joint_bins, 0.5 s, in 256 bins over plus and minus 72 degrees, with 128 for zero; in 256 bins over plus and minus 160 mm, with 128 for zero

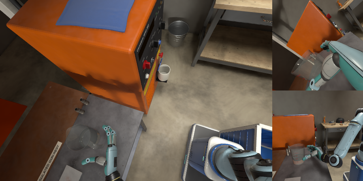R joints -31 15 27 94 84 -77 42, 965 151 941, 98 -14 -11, -14 -99 1, 114, tips 18 -33 134, 25 147 131, 5 148 132, -15 148 129, -34 141 108. Camera 688 47 1581, 24 -31 -92, -93 -34 -13

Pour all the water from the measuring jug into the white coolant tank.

131 134 127 122 126 130 126 255 128 124 126 128 129 128 128 128 129 128 128 128 128 128 128
